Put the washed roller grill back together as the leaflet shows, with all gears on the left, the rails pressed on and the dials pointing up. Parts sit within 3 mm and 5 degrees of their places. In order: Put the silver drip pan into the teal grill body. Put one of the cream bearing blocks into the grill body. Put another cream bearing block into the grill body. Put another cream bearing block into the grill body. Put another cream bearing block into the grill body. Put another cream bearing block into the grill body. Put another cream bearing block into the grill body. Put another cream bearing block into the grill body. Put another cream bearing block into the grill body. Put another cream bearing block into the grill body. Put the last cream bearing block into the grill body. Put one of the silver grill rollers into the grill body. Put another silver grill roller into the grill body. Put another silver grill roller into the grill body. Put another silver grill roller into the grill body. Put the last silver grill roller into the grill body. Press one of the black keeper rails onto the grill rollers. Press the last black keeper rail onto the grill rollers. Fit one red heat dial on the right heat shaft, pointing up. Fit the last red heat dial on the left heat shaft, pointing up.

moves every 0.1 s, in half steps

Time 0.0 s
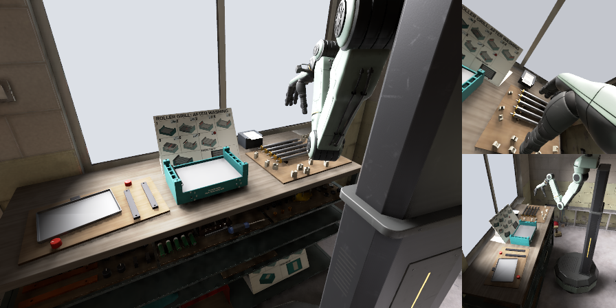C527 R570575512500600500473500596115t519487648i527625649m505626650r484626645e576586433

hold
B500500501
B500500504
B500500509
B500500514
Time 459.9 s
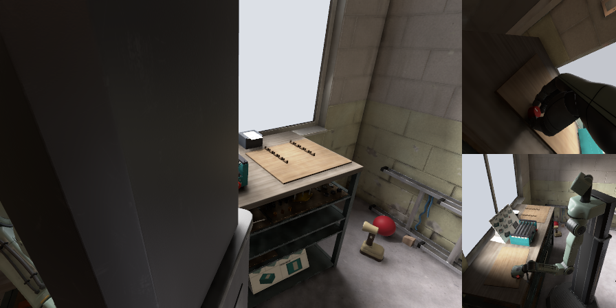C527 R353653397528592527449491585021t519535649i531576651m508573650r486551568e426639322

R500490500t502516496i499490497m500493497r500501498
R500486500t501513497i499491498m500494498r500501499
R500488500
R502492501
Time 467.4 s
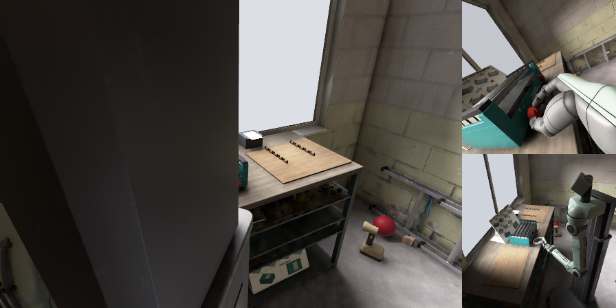C527 R462651443470535589595497532021t519535648i531576650m508573650r486552567e432638296

R501502503
R500504504
R501506509501500498500
R500506513499498497500
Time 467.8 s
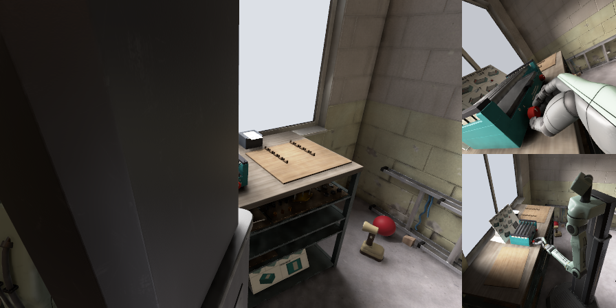C527 R462652445471535589594497533021t519535648i531576650m508573650r486552567e432638297

R498504512t503513497m500495498
R497502507501500498500
R496502505
R497500503
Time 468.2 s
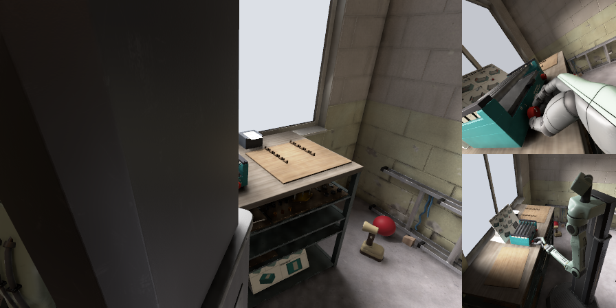C527 R462653447471536589594496533021t520534649i531576650m508572650r486552567e433638298

hold
hold
hold
R499498502502496501500
R499496502503494499500
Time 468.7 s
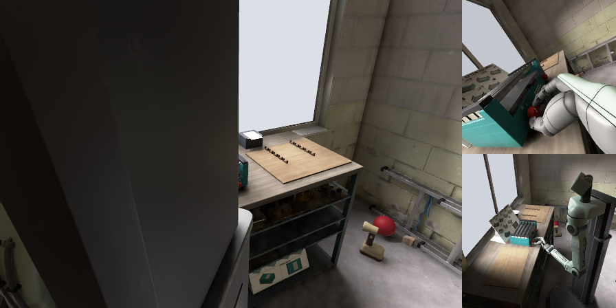C527 R461653447469535588594495535021t520534649i531576650m508572650r486552567e433638299

R499496502
hold
hold
Rt501514496
hold
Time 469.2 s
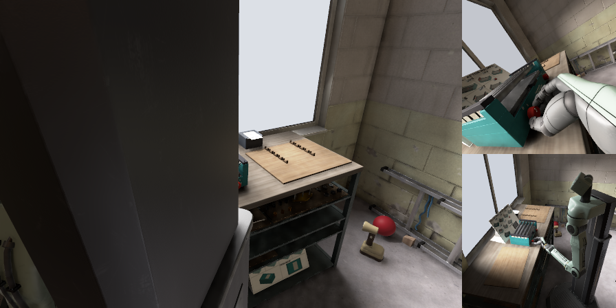C527 R461652447468535588593495536021t520534649i531576650m508572650r486552567e432638299

hold
R498500499
R497500501
R497500501
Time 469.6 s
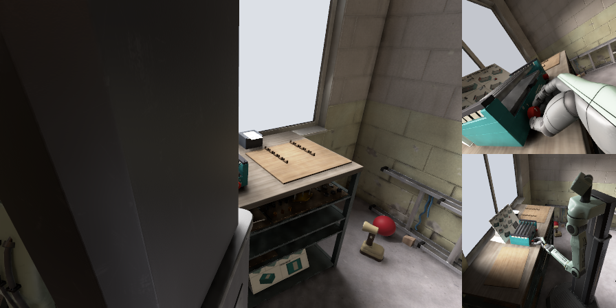C527 R461652447468535588593495536021t520535648i531576650m508572650r486552567e433638299

R497500503
R497500503
R496498505
R495500507t501515496i498490497m500495498
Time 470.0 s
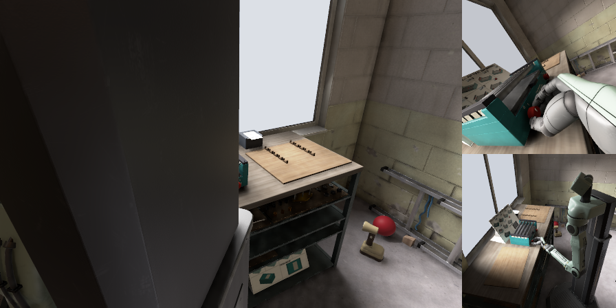C527 R460652448469535588593495535020t520535648i531576650m508572650r486552567e433638299

R496500509t502517496i498489497m500494498
Rt502519495i498488496m500493497
hold
hold
